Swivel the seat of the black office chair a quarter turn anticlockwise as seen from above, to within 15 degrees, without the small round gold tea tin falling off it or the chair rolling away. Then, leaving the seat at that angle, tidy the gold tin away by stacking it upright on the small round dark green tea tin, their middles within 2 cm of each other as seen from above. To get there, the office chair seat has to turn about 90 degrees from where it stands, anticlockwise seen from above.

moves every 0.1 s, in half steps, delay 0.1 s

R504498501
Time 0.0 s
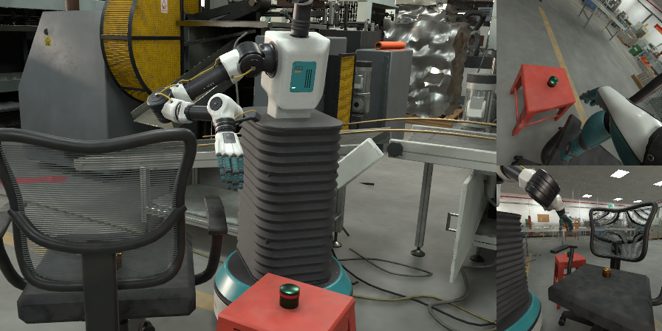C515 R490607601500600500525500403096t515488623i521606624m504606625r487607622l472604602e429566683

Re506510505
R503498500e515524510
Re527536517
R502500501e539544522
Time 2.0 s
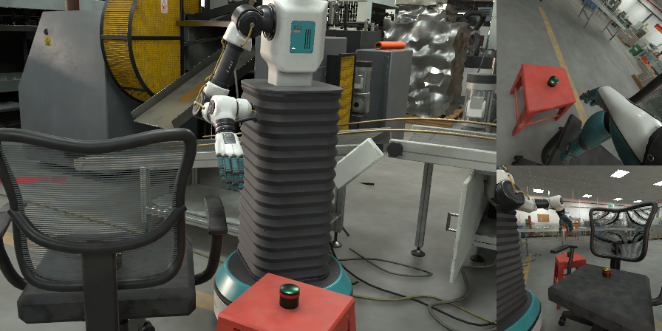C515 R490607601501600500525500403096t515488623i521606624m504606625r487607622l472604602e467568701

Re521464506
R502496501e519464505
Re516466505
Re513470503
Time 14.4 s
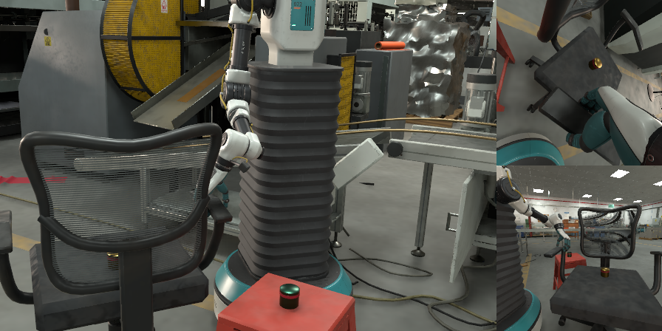C515 R475638625514594532414528457046t516513624i521575625m504573625r488576621l473572609e489558697

R487490541500486503500
R487490541500486500500
R484490541500486500500
R483490540500484503500
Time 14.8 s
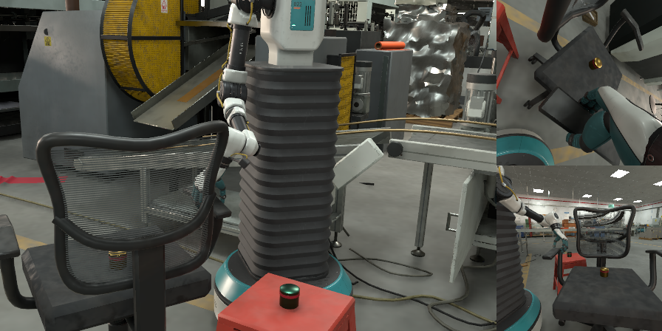C515 R472638634511594534420528448046t516513624i521575625m504573625r488576621l473572609e485557706

R481490542500484503500
R480490540499486502500
R480490540499486502500
R480490538499484502500
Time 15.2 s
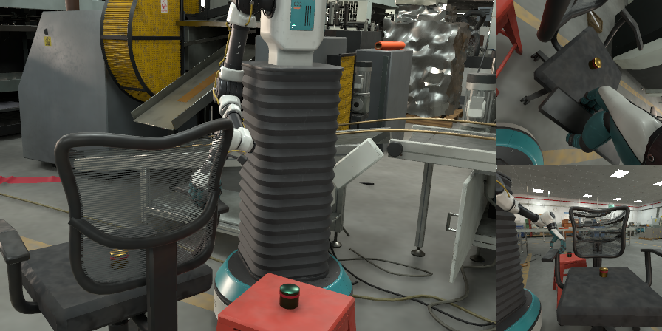C515 R469638642507594534426528439046t516513624i521575625m504573625r488577621l473572609e481555716

R477492538500484503500
R475492537500486503500
R474492535499486502500
R476492532499486502500
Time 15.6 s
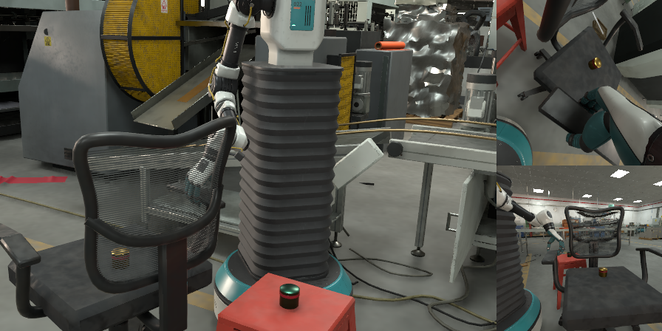C515 R464638649502594535433528431046t516513624i521575625m504573625r488576621l473572609e475552723

R477492531500488503500
R481490526499490502500
R485490521500492500500
R487490515500492500500
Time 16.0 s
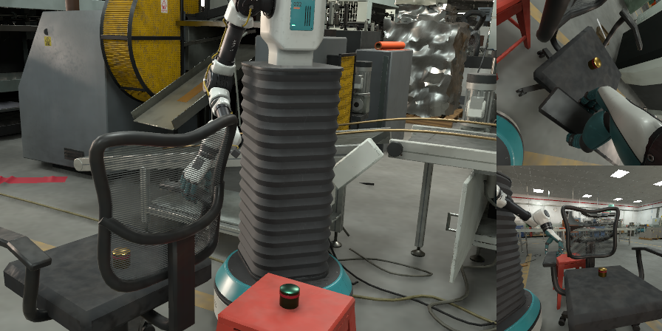C515 R460638655500594535440528425046t515513624i521575625m504573625r488577621l473573609e471549728

R490490512
R494492508499498502500
R496492505499498502500
hold
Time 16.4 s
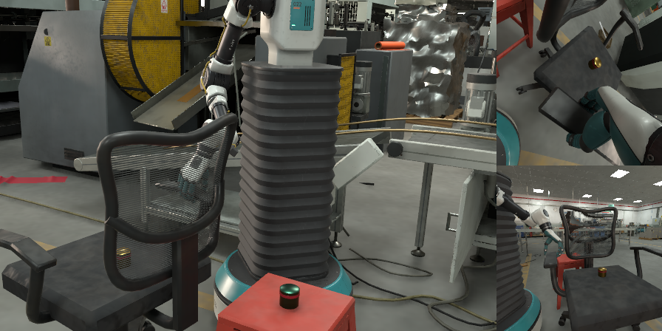C515 R458638657498594535442528423046t515513624i521575625m504573625r488577621l473573609e469548730

hold
hold
R499492502
R497492503
R496492505500498503500
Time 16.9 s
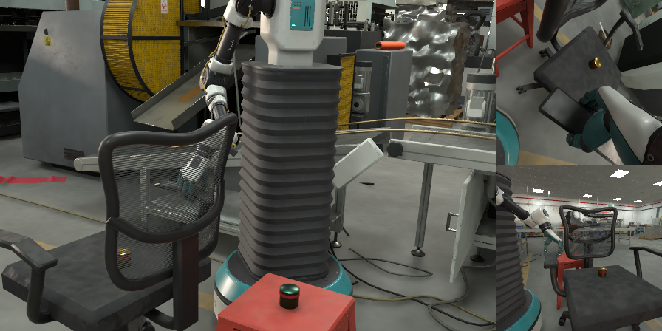C515 R458638657498594535442528423046t515513624i521575625m504573625r488577621l473573609e469548731

R494492508499496502500
R490492512499496502500
R486492517499494502500
R482492519500492500500
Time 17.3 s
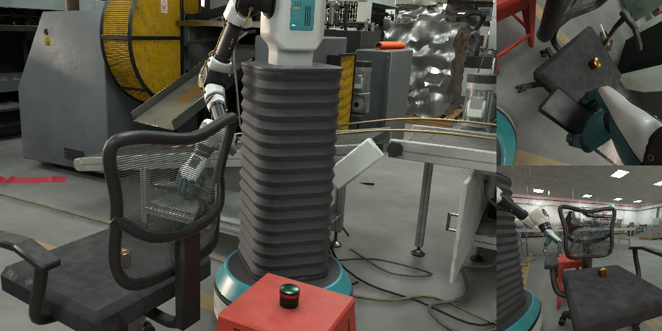C515 R456638660496594535446527421046t515513624i521575625m504573625r488577621l473573609e467546732

R479492522500490500500
R477492522499490502500
R474492525499488502500
R471492526499486502500
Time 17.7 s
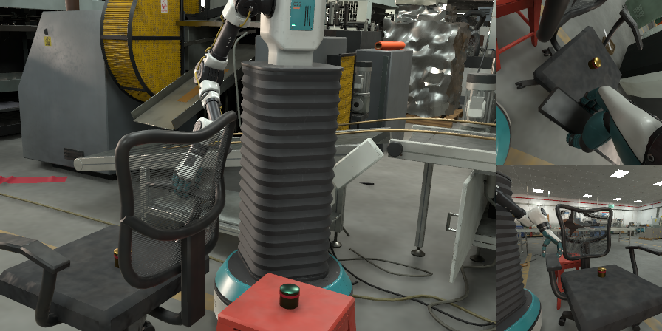C515 R451638664494594534453527416046t515513624i521575625m504573625r488577621l473573609e462542736

R468494526499486502500
R468494526499486502500
R467494525500486500500
R464492525500486500500
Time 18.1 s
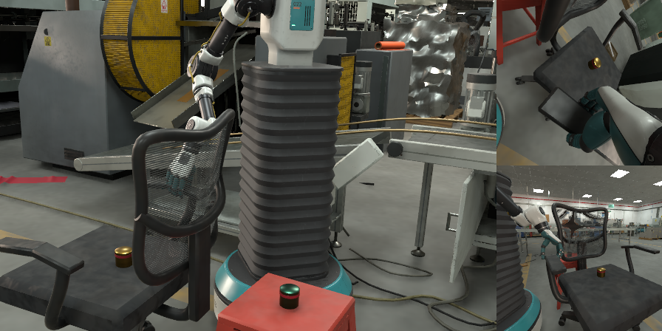C515 R444638669490594533462528412046t515513624i521575625m504573625r488577621l473573609e455537738

R461492525499484502500
R463492524499484502500
R462492521499486502500
R462492521499486502500
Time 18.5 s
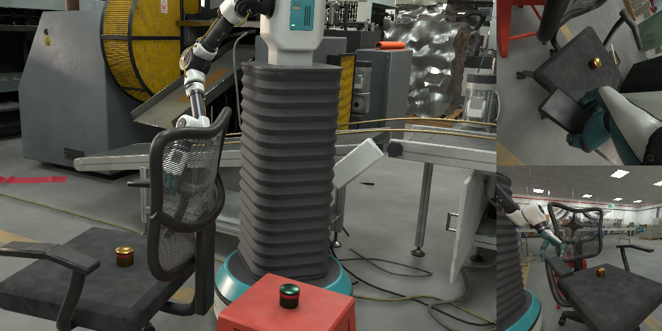C515 R436638674486594532473527408046t515513624i521575625m504573625r488577621l473573609e449531740

R462492521499486502500
R462494518500486500500
R462494518500486500500
R463494516499486502500
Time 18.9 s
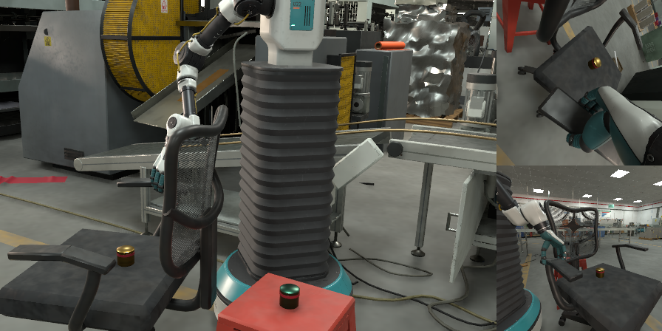C515 R428638678482594530484527405046t515513624i521575625m504573625r488577621l473573609e443526739

R460494517499486502500
R460494517500486500500
R460494517500486500500
R462494515499488502500
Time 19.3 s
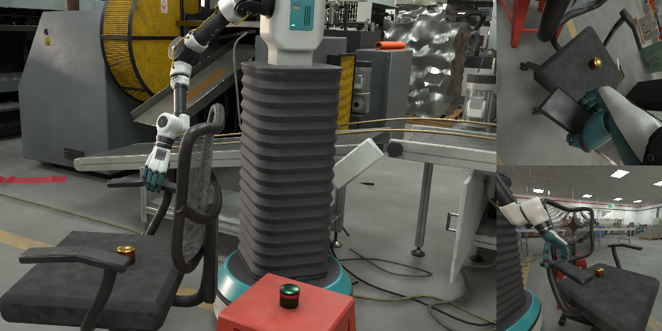C515 R420638681479594528495527404046t515513624i521575625m504573625r488577621l473573609e439522738

R463494514499488502500
R466492513499488502500t500536491m501490497r500495500
R468492510500490500500
R472492508500492500500
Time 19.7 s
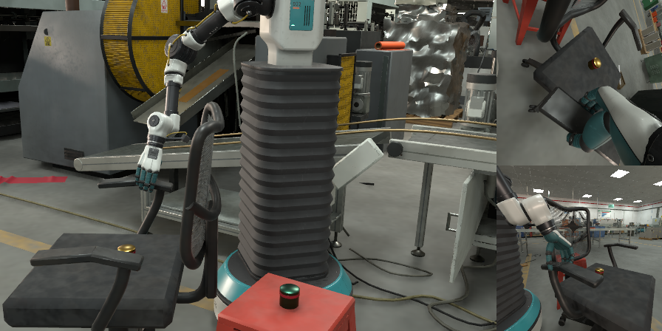C515 R412638682476594526504527404046t515514624i521576625m504573626r488578622l472573609e437520736

R479492506500494500500
R482492506499496502500
R486494504499498502500
R489494504499498502500
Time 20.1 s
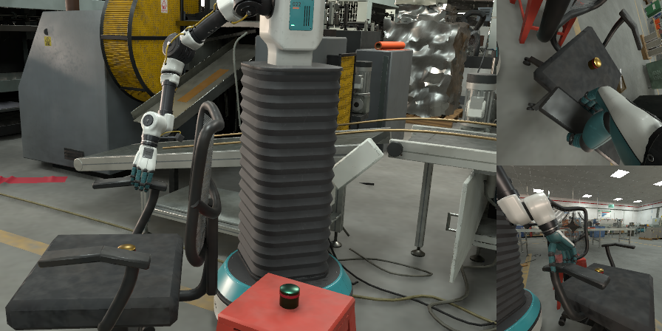C515 R409638683475594524508527404046t515514624i521576625m505574626r488578622l472574609e436520735

hold
hold
R497494503500502500500
hold
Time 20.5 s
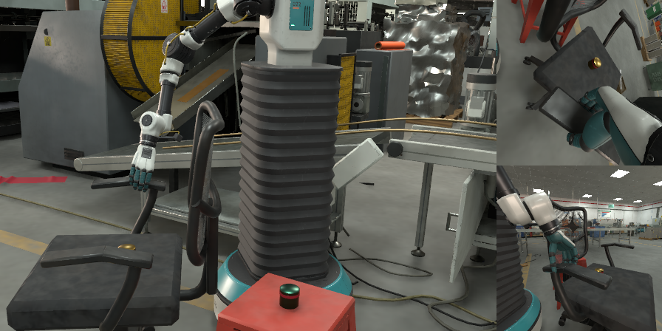C515 R408638683475594524510527404046t515514624i521576625m505574626r488578622l472574609e436520734

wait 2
Rt500533492i499481496r500496499l499497500
Rt499518499i500494501m501495499r500488496l500496500
Rt499503502i501507502m501510501r501475486l502485495
Rt500485501i502522500m501519501r502462466l506468480
Rt501479499i502525498m501525500r502462450l507465463
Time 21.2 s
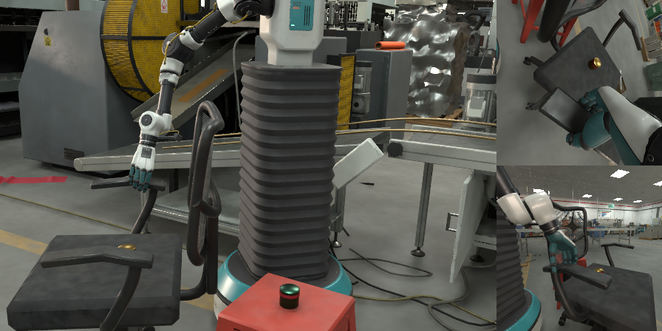C515 R408637682475594523511526404062t516507626i522585627m505583627r488570616l476566605e435519734

Rt500485498m501520500r502471453l502473457
R491500524t498492498m501515498r502481461l499487463
R502502501i500504499r501498488l501499488
R500500500t499496499m500504499l501500498
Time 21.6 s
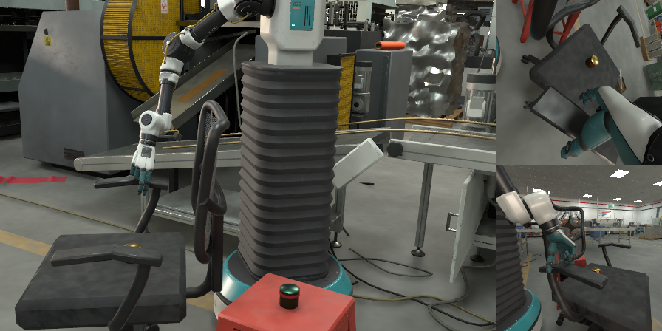C515 R408637684475594524509527404096t515488623i523604625m507605626r490540567l479539561e435519735

Rl500500499
R502494494l500500498
R504490495l500500498
R504488501502502501500
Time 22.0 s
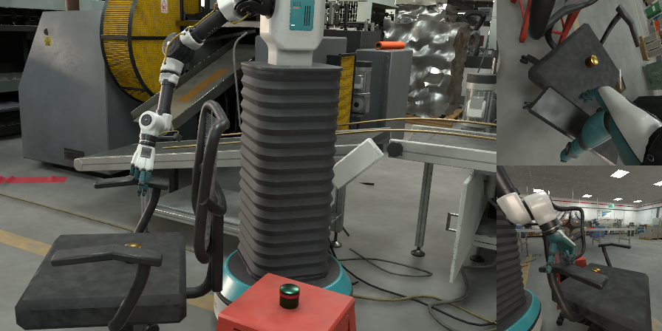C515 R408637683475594524509527404096t515487623i523606624m506606625r490540566l479539560e435519734

R503486503
R503486500500502500500
hold
R502492501
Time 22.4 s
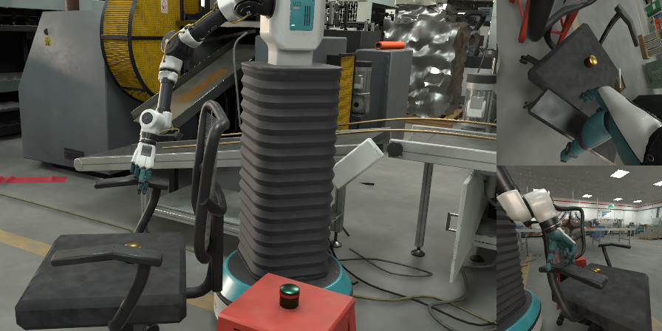C515 R408636683475594525508527404096t515487623i523606624m506606625r490540566l479539560e434517734

hold
hold
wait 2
R503498500
R504498501
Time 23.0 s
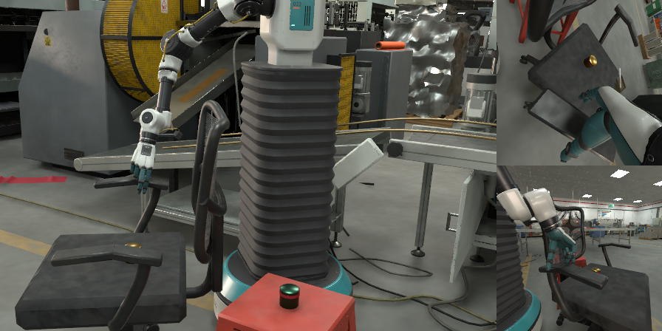C515 R408635683475594525508528404096t515487623i523606624m506606625r490540566l479539560e434517734

hold
hold
R502496501
hold
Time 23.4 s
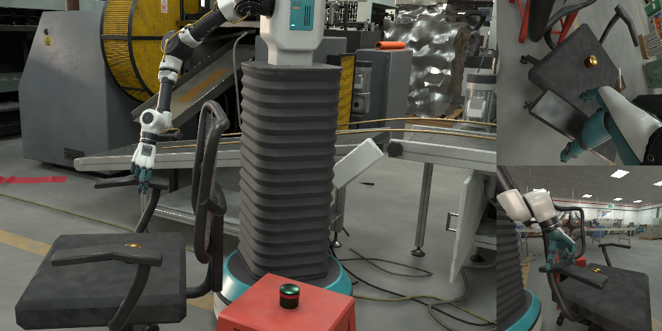C515 R408636683475594525508528404096t515487623i523606624m506606625r490540566l479539560e434517734

hold
R503494500
R503492500502502501500
R503486500
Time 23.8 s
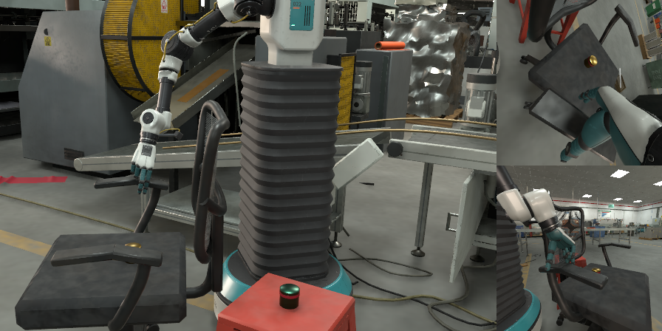C515 R408635683475594525507528404096t515487623i523606624m506606625r490540566l479539560e434517734

R504482501503502503500
R507478501503502503500
R507474501503502505500
R507470488501502506500
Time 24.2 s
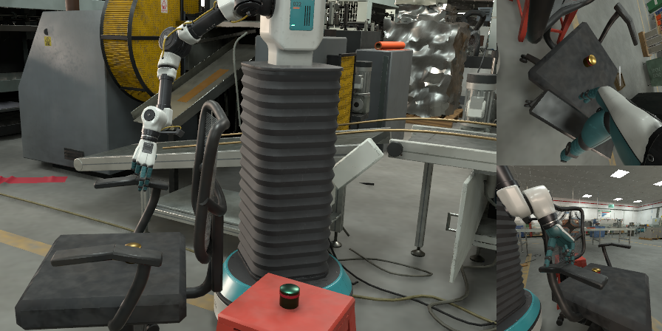C515 R409632683473592527505530405096t515487623i523606624m506606625r490540566l479539560e431513734

R506470477501504506500
R504472457498506506500
R503474443496508505500
R502472434493512502500
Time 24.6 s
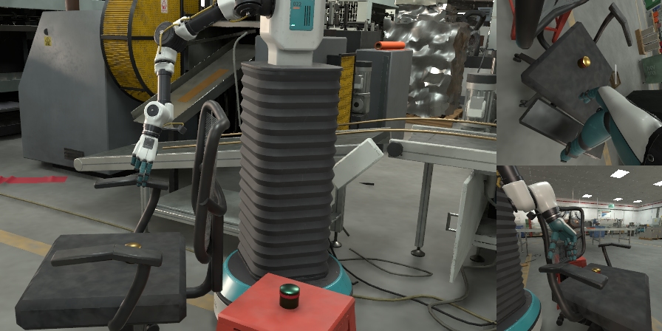C515 R410626675471592527500528404096t515487623i523606624m506606625r490540566l479539560e428509730

R502472434493516499500
R502476437493520496500
R503478440493522496500
R503480446493520496500
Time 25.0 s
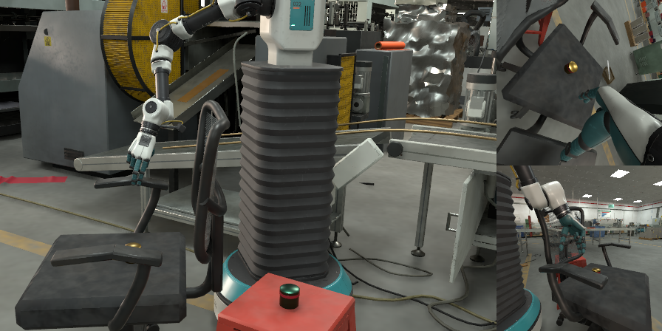C515 R410622662477594526487523404096t515487623i523606624m506606625r490540566l479539560e425508724

R502484453494520495500
R501488457494518495500
R504490460495518496500
R505490455493518496500
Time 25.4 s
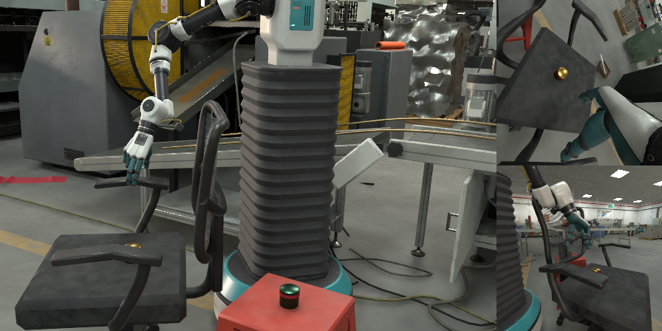C515 R410620653484596524474520405096t515487623i523606624m506606625r490540566l479539560e425510719

R506488451491516495500
R506486445491516495500
R507486438491516495500
R506482433489514494500
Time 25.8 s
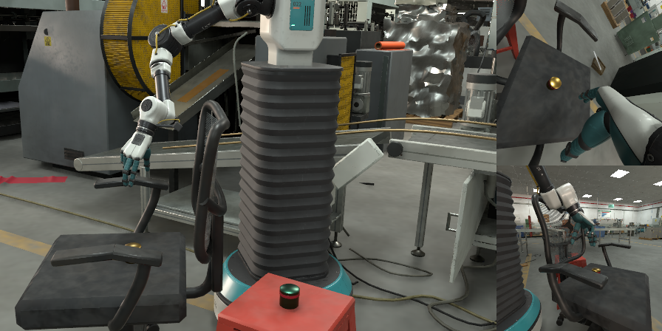C515 R412618641490598520464515408096t515487623i523606624m506606625r490540566l479539560e426514715

R506478430487514494500
R505472424485514496500
R506470423484514495500
R505468427485510496500
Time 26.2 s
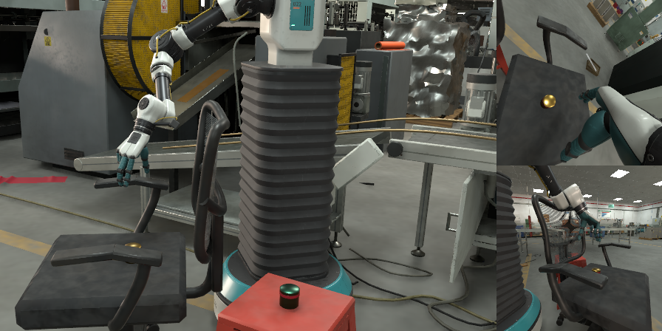C515 R413613625496599510455508411096t515487623i523606624m506606625r490540566l479539560e428519709

R505468434485508496500
R501470442488508496500
R498474452490506497500
R498482467493504499500
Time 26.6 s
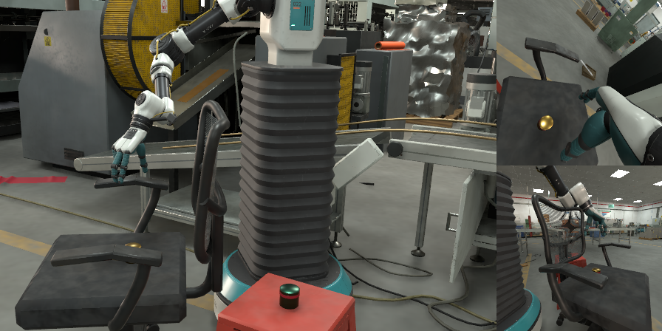C515 R413608612500600502450502413096t515487623i523606624m506606625r490540566l479539560e429521704

R500488482
R500492490497502500500
hold
hold
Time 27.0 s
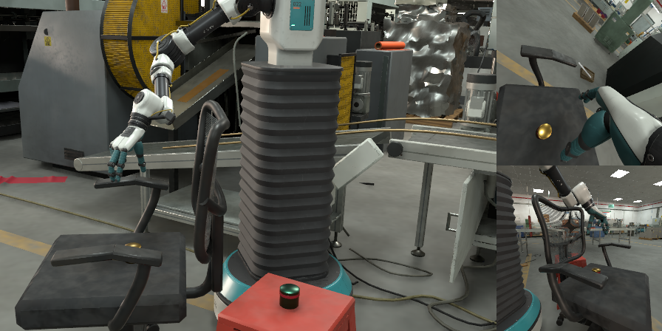C515 R413607609500600499449499414096t515487623i523606624m506606625r490540566l479539560e429522703

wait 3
R502500501
R502510501e500514497
R502524501e498524496
R502536501e497536495
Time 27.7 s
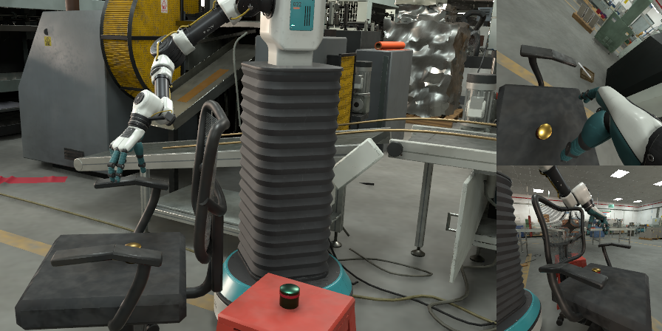C515 R413609610500600499449500414096t515487623i523606624m506606625r490540566l479539560e429525703

R500544500502500501500e501544496
R503552500e507554495
R503552500e505552494
R503542500e497540495
